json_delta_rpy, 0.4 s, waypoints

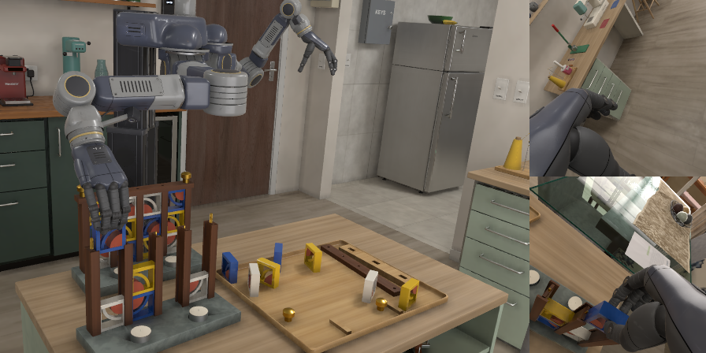R 73 -701 240, -1 3 -100, 71 -71 -3, 15, tips 16 34 124, 23 64 125, 4 64 123, -12 78 121, -25 84 109. L 430 382 444, 0 0 -100, -100 0 0, 96, tips 15 12 123, 21 -106 124, 4 -106 125, -13 -107 122, -28 -104 102. Base. Camera 402 -1561 604, -6 96 -28, 99 9 7

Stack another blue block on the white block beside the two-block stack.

{"right": {"position": {"x": 0.1, "y": -0.1, "z": -38.7}, "rotation": {"roll": -0.1, "pitch": 0.0, "yaw": 0.0}, "grip": 0.01, "thumb": {"thumb_x": 0.0, "thumb_y": 13.9, "thumb_z": -4.3}, "index": {"index_x": -0.5, "index_y": -6.3, "index_z": -1.7}, "middle": {"middle_x": 0.4, "middle_y": -5.5, "middle_z": -2.1}, "little": {"little_x": 0.1, "little_y": 0.3, "little_z": -0.1}}, "left": {"position": {"x": -0.1, "y": 0.2, "z": 0.0}}, "base": {"forward": 0.1, "left": 0.0, "turn_left": 0.0}}
